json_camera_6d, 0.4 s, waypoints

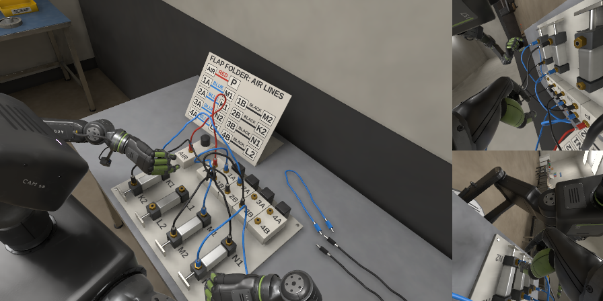R -19 326 688, -35 10 93, -91 19 -36, 13, tips 15 27 124, 15 67 125, 7 43 75, -10 40 66, -21 39 60. L -154 34 850, 85 2 53, -37 -68 63, 11, tips 15 -28 124, 15 -66 125, 6 -43 74, -10 -40 66, -21 -39 60. Base. Camera 826, 6 -70 -71
{"right": {"position": [-0.019, 0.326, 0.688], "rotation": [0.218, 0.976, -0.027, -0.911, 0.193, -0.363], "gripper": 0.013, "thumb": [0.015, 0.027, 0.124], "index": [0.015, 0.067, 0.125], "middle": [0.007, 0.043, 0.075], "ring": [-0.010, 0.040, 0.066], "little": [-0.021, 0.039, 0.060]}, "left": {"position": [-0.154, 0.034, 0.850], "rotation": [-0.374, 0.730, 0.572, -0.373, -0.683, 0.628], "gripper": 0.011, "thumb": [0.015, -0.028, 0.124], "index": [0.015, -0.066, 0.125], "middle": [0.006, -0.043, 0.074], "ring": [-0.010, -0.040, 0.066], "little": [-0.021, -0.039, 0.060]}, "base": [0.000, 0.000, 0.000]}

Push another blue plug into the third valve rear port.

{"right": {"position": [0.016, 0.334, 0.682], "rotation": [0.229, 0.931, -0.285, -0.907, 0.097, -0.411], "gripper": 0.014, "thumb": [0.015, 0.026, 0.124], "index": [0.015, 0.066, 0.125], "middle": [0.006, 0.043, 0.075], "ring": [-0.010, 0.040, 0.066], "little": [-0.022, 0.039, 0.060]}, "left": {"position": [-0.154, 0.034, 0.850], "rotation": [-0.372, 0.731, 0.572, -0.381, -0.682, 0.624], "gripper": 0.012, "thumb": [0.015, -0.028, 0.124], "index": [0.015, -0.065, 0.125], "middle": [0.006, -0.044, 0.074], "ring": [-0.010, -0.040, 0.066], "little": [-0.021, -0.039, 0.060]}, "base": [0.000, 0.000, 0.000]}
